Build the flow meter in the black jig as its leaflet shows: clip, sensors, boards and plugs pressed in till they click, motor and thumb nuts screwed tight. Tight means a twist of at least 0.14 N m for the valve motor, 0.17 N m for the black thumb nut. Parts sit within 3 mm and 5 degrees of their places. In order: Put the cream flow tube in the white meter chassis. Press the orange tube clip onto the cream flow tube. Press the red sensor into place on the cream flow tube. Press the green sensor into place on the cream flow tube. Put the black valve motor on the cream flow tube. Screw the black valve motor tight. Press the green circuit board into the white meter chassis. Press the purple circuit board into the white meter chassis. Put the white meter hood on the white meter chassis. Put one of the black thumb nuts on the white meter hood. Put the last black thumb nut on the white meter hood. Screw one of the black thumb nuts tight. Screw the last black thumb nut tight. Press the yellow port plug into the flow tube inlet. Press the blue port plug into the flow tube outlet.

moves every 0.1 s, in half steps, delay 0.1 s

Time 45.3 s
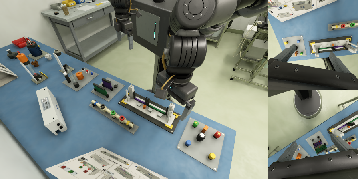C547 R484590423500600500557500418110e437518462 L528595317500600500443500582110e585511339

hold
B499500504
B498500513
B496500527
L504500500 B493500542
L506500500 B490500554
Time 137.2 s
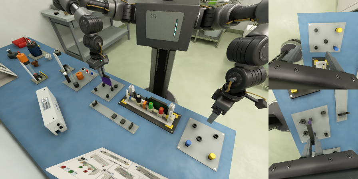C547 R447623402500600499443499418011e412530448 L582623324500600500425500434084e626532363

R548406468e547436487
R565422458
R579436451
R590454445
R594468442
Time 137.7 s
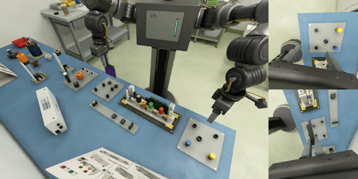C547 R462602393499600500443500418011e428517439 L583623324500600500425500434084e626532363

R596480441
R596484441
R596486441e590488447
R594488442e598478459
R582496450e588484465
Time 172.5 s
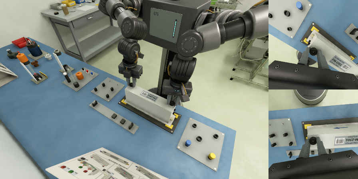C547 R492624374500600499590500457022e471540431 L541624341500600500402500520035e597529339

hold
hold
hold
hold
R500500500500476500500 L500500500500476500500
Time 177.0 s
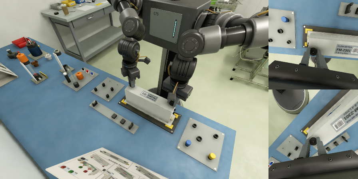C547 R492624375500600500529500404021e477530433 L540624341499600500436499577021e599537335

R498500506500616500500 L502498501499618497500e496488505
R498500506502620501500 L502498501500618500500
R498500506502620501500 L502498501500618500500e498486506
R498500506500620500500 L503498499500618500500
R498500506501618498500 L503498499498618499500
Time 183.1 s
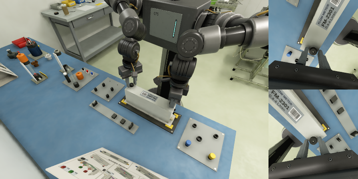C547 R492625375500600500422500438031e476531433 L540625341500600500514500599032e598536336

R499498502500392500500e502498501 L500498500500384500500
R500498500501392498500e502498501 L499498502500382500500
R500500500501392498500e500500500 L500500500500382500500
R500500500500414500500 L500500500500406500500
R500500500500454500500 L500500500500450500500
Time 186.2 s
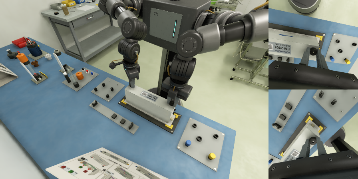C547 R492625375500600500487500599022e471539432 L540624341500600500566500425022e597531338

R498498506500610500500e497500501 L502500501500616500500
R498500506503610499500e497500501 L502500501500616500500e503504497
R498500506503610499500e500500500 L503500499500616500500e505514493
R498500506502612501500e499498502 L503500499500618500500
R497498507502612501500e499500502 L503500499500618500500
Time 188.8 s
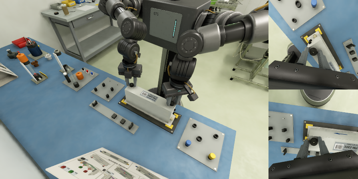C547 R491625375500600500600500494031e472539432 L540624341500600500406500465031e597533337

R502498501500390500500e515470506 L500500500500390500500
R500498500498390499500 L500500500500390500500
R499500502500392500500 L497500501500392500500
R499500502500392500500e517474505 L499500502500392500500e501504498
R500500500500392500500e514480504 L499500502500390500500
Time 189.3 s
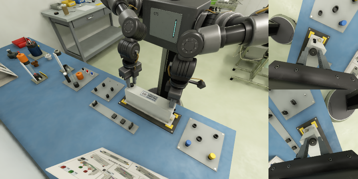C547 R492625375500600500561500579031e475532433 L540625341500600501476501403031e598535336

R500500500500390500500e506492502 L500498500498390499500
R500500500500390500500e502498501 L500500500500390500500
R498500499500392500500e499500502 L500500500500392500500
R500500500500392500500e497502501 L500500500500392500500e500500500
R502500501500392500500e497502501 L500500500500392500500e496488505
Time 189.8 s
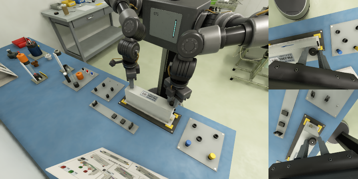C547 R492625375500600500469500595031e476531433 L540625341500600500567500425031e598537336

R499500502500392500500e500498500 L499498502500392500500
R499498502500392500500e500498500 L501498503500392500500
R500500500500392500500e500500500 L502500501500392500500
R501500498500392500500e502498501 L500502500500392500500
R500500500500390500500e500500500 L500500500501390498500
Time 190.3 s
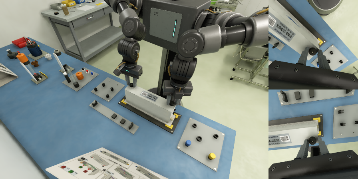C547 R492625375500600500404500530031e476531433 L540625341500600500599500512031e598536336

R499498502500390500500e497500501 L500498500501390498500e497492503
R499500502500392500500e497502501 L499500502500392500500e496486505
R499500502500390500500e500500500 L499500502498390499500
R500500500500390500500e500500500 L500500500500392500500
R500500500500392500500e500500500 L500500500500392500500
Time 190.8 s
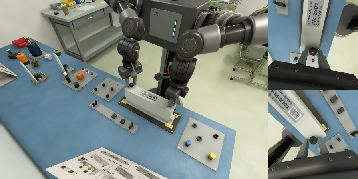C547 R492625375500600500422500438031e476531433 L540625341500600500546500589031e598536336

R501500498500392500500e502498501 L500500500500390500500
R500500500500392500500e502498501 L500500500500392500500
R499498502500392500500e500500500 L500498500500392500500e499494502
R501498503500414500500 L500498500500414500500e498486506
R502500501500454500500 L499498502500454500500
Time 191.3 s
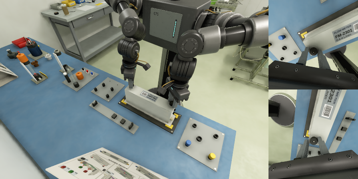C547 R492625375500600500501500400031e476530433 L540624341500600500458500591031e598535336

hold
hold
R498500499500502500483 L500500500500502500483
L500500500
hold
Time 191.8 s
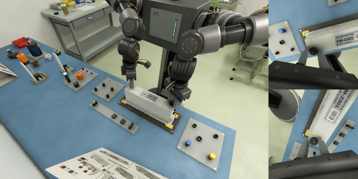C547 R492625375500600500507500400026e477530433 L540624341500600500453500588025e598535336

hold
hold
hold
R500500504502524501500 L503500499500524500500
R500500504502568501500 L503500499500568500490
R500500504501604498500 L503500499500604500500e498490504
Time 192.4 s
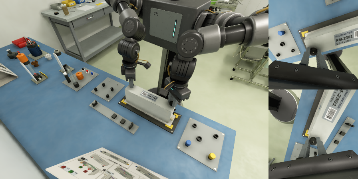C547 R492625375500600499487499401022e476531433 L540624341500600500472500596021e598535336

R500500504500618500500 L503500499500616500500
R500498504500618500500 L502500501500618500500
R500498504502620501500 L502500501500620500500e498490506
R500500504503618499500 L503500499500618500500
R500498504500618500500e491518496 L503500499500616500500
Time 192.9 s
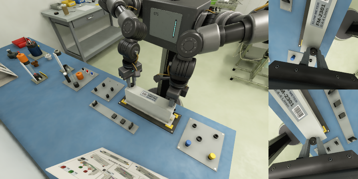C547 R492625375500600500408500460022e472539432 L540625341500600500569500573021e597532337

R500498504500618500500e496504500 L502500501500616500500
R500498504500620500500e500498500 L502500501500618500500
R498498504500620500500e500500500 L502500501500618500500e503506497
R498498504500618500500e497500501 L502500501500618500500
R498498504501618498500e497498501 L503500499500618500500
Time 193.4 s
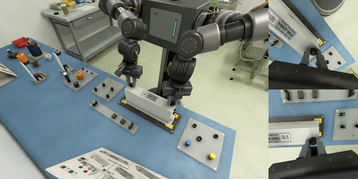C547 R492625375500600500419500559022e471539432 L540625341500600500598500478021e597532338

R498498504500620500500e499498502 L502500501500618500500
R498498504500620500500e499498502 L502500501500616500500
R498498506500618500500e497500501 L502500501500616500500e503504497
R498498506500620500500e497500501 L502500501500618500500e508516490
R498498506500618500500e497498501 L502500501500618500500
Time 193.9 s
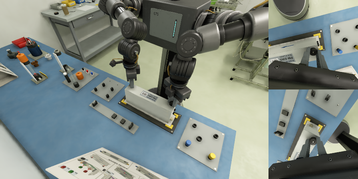C547 R492625375500600499510501599022e471539432 L540625341500600500530500405021e597532338

R498498506500618500500e501500498 L502500501500616500500
R498498506500620500500e498502499 L502500501502618501500
R498498506500620500500e500500500 L502500501502616501500
R498500506503620499500e501494503 L502500501500618500500e503506497
R498498506503618499500 L502500501500618500500
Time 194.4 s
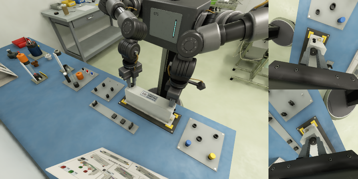C547 R492625374500600499591500541022e471539432 L540625341500600500433500426021e597531338

R498498506502618501500e497502501 L502500501500616500500
R498498506500620500500 L502500501501618498500
R500498506500618500500e492514499 L502500501500618500500
R500498506503594499500 L502500501500592500500
R500498506503550499500 L502500501500548500500
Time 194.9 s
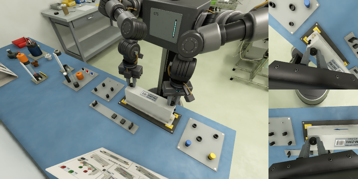C547 R492625375500600499585500447022e470542431 L540625341500600501401500514021e597531338

hold
hold
hold
R500498506500500500515 L503500499498498499514
R500500506500500500509 L503500499498498499510
hold
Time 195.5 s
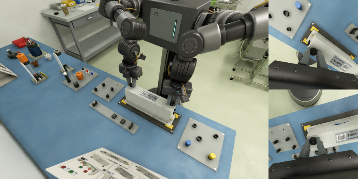C547 R492625375500600499581500442022e469543431 L540625341500600500402500521028e597531338

L499500502
R500498500501476498500 L497500501500476500500
R498498499502432501500 L498500499500432500500
R500500500500398500500e514472504 L500500500500398500500
R502500501500384500500 L502500501500386500500
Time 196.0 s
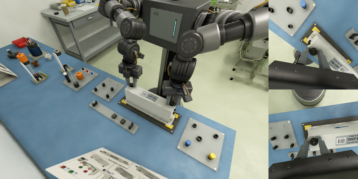C547 R491625375500600500595500469031e471540432 L540625341500600500401500490031e597532337

R502498501500382500500 L501498503500386500500
R500498500500382500500 L499498502500386500500e503504497
R499500502500384500500 L500500500500384500500
R497500501500384500500e517470505 L498500499500384500500
R500500500500384500500 L500500500500384500500
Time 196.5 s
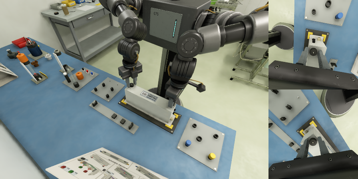C547 R492625375500600500575500566031e474533433 L541625341500600500456500410031e598534336

R500498500500382500500e512484503 L500498500500384500500
R502500501500382500500e502498501 L502500501500384500500
R500500500500382500500e497502501 L499500502500384500500
R498500499500384500500e499500502 L497500501500386500500
R498500499500384500500e501498503 L500500500500386500500
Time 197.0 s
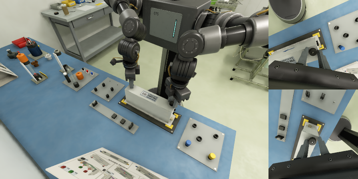C547 R492625375500600500481500598031e476531433 L540625341500600500554501416031e598537335

R499500502500382500500e500498500 L500500500500384500500e497502501
R501500503500382500500e497500501 L502500501501384498500e495484507
R502500501500382500500e500498500 L499498502501384498500
R500500500500384500500e502498501 L499498502498386499500
R500498500500384500500e502498501 L500500500498384499500
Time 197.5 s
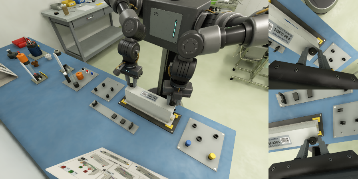C547 R492625375500600500406500533031e476531433 L540625341500600501600500502031e598536336

R500500500500382500500e497500501 L501502498500384500500
R500500500500382500500e496502500 L500500500500384500500
R500500500501382498500e498502499 L499498502500386500500e498492504
R499500502501382498500e500500500 L499500502500384500500e498486506
R499498502500384500500e502498501 L500498500500384500500
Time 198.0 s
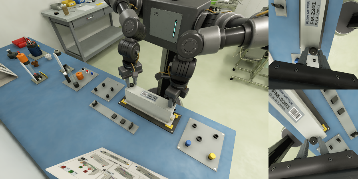C547 R492625375500600500424500435031e476531433 L540625341500600500550500586031e598536336

R500500500500382500500e500500500 L500500500500384500500
R501500498500382500500e500500500 L500500500500384500500
R500500500500382500500e502496501 L500500500500384500500
R500500500500384500500 L500500500500386500500
R501500503500408500500 L499500502500410500500
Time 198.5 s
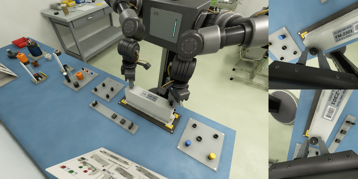C547 R492625375500600500517500401031e477530433 L540625341500600500452500588031e598537335

R499498502500450500500 L501500503500452500500
L502498501500486500500
hold
R500500500500502500483 L498500499500500500483
hold
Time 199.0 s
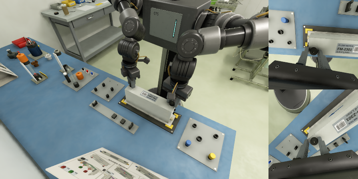C547 R492625375500600500547500412031e478528434 L540625341500600500427500569031e598538335

hold
hold
hold
hold
R498500506500524500490 L502498501500524500500
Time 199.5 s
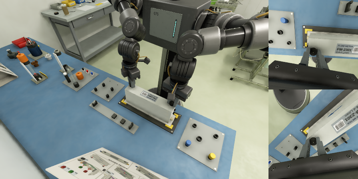C547 R492625375500600500547500412020e479528433 L540625341500600500427500569022e598538335

R498500506500568500500 L502498501500566500490e500490504
R498500506500602500500 L502498501500598500500
R498500506500616500500 L502498501500610500500
R498500506500616500500 L502498501500612500500e498490504
R498500506501616498500 L502498501500612500500
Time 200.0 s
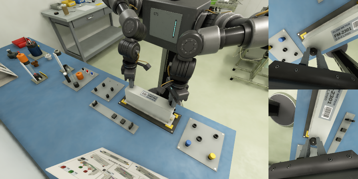C547 R492625375500600499470499405020e474533433 L540625341500600500496500600022e598536336

R498500506501618498500 L502498501500614500500
R498500506503618499500 L502498501500614500500e498492504
R498500506503618499500 L502498501500614500500
R498500506502616501500e494514498 L502498501500612500500
R500500506502616501500e499498502 L502498501500612500500
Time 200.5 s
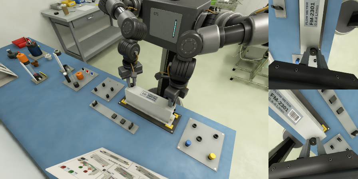C547 R492625374500600500403500476020e471540431 L540625341500600500581500558022e597534336

R500500506500616500500e499496502 L502498501500612500500
R500500506500618500500e497500501 L502498501500614500500
R500500506503616499500e499500502 L502498501500612500500
R500500506501616498500e497500501 L502498501500612500500
R500500506501618498500e497502501 L502498501500614500500e498486506
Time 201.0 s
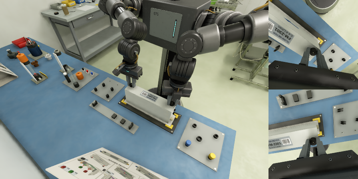C547 R492625374500600499429500570020e471539432 L540625341500600500593500464022e597532337

R500500506501616498500e497498501 L502498501500612500500
R500500506501616498500e498500499 L502498501500614500500e503508497
R500500506501616498500e496502500 L502498501500612500500
R500500504501618498500e498502499 L502498501502612501500
R500500504501618498500e498502499 L502498501500612500500
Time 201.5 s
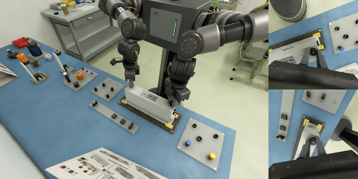C547 R492625375500600500521500598020e471539432 L540625341500600500523500403022e597532338

R500500504500618500500e500500500 L502498501500614500500
R500500504502618501500e500500500 L502498501500614500500e500502500
R500500504503618499500e500502500 L502498501500614500500e502512494
R500500504501622498500e498502499 L499498502500614500500
R501500503500622500500e500502500 L499498502500614500500
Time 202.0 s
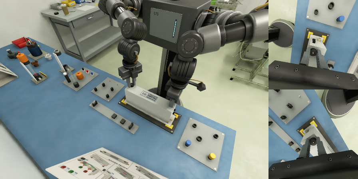C547 R492625375500600500594500534023e471539432 L540625341500600500432500427021e597532337

R501500503500596500490 L500498504500592500500
R499500502500550500500 L501498503501552498500
R499500502500516500500
L501498503
L501498503500502500500
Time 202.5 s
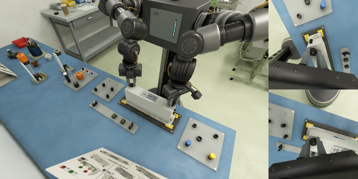C547 R492625375500600500600500491021e471540432 L540625341500600500408500461022e597532338

hold
hold
R498500499500522500500
R498500499500540500500
R497500501500534500500
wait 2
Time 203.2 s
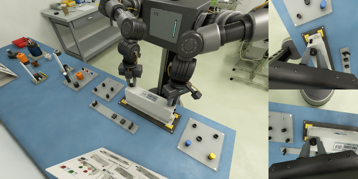C547 R492625375500600500597500474021e470542431 L540625341500600500408500461022e597532338

hold
R497500501500504500514 L501500503500502500515
R497500501500504500513
hold
hold
hold
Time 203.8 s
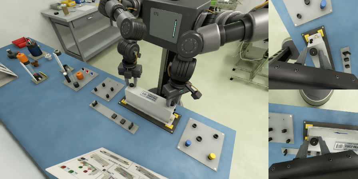C547 R492625375500600500596500472034e470542431 L540625341500600500408500462037e597532338

hold
R501482503e508472506 L500482500
R500450504e516446513 L501454498502498501500
R495430517499498502500e503438525 L511440489506490502500
R487434540500496500500e474448537 L523450475513480505500
R475458565500494500500e442460550 L536478455520468510500
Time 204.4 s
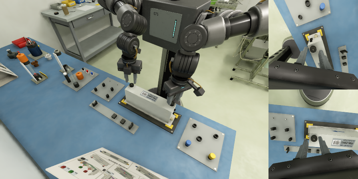C547 R491615377500600500596500473034e469531436 L542616340499600503409500457037e603528339

R466488586500492500500e421476560 L545508434526458515500
R461510599500490500500e410492564 L552526422528450521500
R461520603503490499500e414502566 L555532421527450524500e600580488
R463524604503490499500e421506564 L554532423524450525500e596584495
R462528606501490498500e426510569 L556534419523448529500
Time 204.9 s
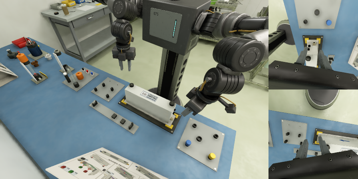C547 R482614400500600500598500480034e448528452 L554619322477595521432500426037e627544336

R463528604500488500500 L552536418520450530500
R460528605502488501500 L550538417517450531500
R460526605503490499500 L548538416513450531500
R461528603503490499500 L549542419510452532500
R463526597500490500500 L546546426505456530500
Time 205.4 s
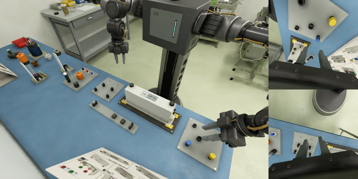C547 R472621426500600500599500490034e431532471 L567629301444581518471501404037e645561340

R469522585500492500500e461510568 L536548441503466525500
R479514561 L523538462500478515500
R489508530503498499500 L507520483499490508500
L500506496
hold
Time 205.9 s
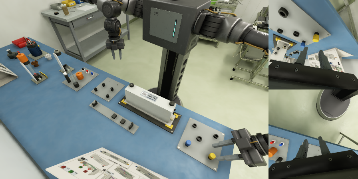C547 R467625442500600500600500495034e425534482 L574638290430571506492500400037e651568343

L498500499500500500500
R500498500
hold
L499498502
hold
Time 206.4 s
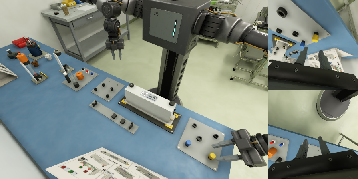C547 R466625442500600500600500495034e426534481 L574638290429571506492500400037e651568343

L500512500
L500538500
L500558500
L500562500
L500546500500500500473
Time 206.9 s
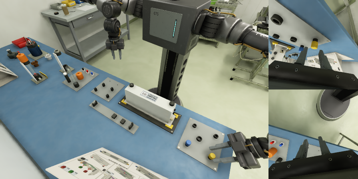C547 R466625442500600500600500495034e426534481 L574648290430571506492500400037e649571342

L502522501
hold
L499498502
hold
hold
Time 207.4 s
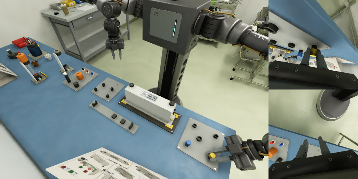C547 R467625442500600500600500495034e426534481 L574650290430571506492500400019e648572341

L499484502499494497500
L497458503499484491500
L494442508501472483500
L491448516502458475500
L490462520504448469500
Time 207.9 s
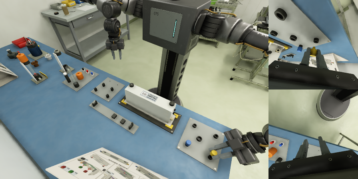C547 R467625442500600500600500495034e426534481 L573641292438578493511500401019e654569345

L490476520508446466500
L490484520512446466500e465468479
L489490521514444467500e443458470
L489492526517444470500
L490494528521444472500
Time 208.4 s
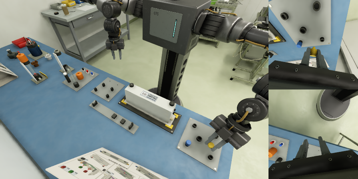C547 R467625442500600500600500495034e426534481 L571637297469593479557500418019e645561340

L490496528524444473500
L488498530526444474500
L487500531529444477500
L486500533529444482500e418466483
L485502535530444485500e427468489
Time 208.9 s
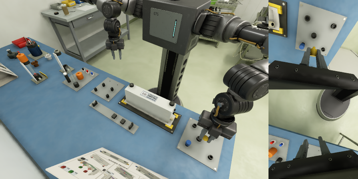C547 R466625442500600500600500495034e426534481 L568637305496600493589501455019e624553334

L485500537531444487500e436474493
L483502536534446492500e448490494
L481502535535444495500e458494496
L479502535533444499500e477500497
L477500534534444501500e493512497
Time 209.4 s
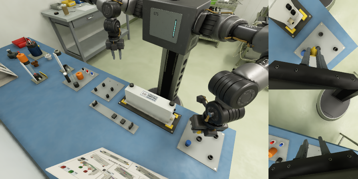C547 R466625442500600500600500495034e426534481 L563637314499598522600500504019e612550332

L477500534534446506500
L475502533533446509500
L473502532531444513500
L473502532531444515500
L472502530529444519500
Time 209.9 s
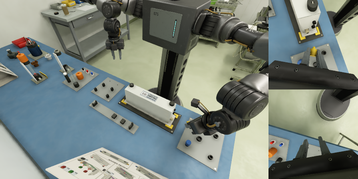C547 R466625442500600500600500495034e426534482 L556637322475587543586500551019e620559332

L471500527526446522500
L473500523523448523500
L477498519519454521500
L484498513513466516500
L491498507505484509500
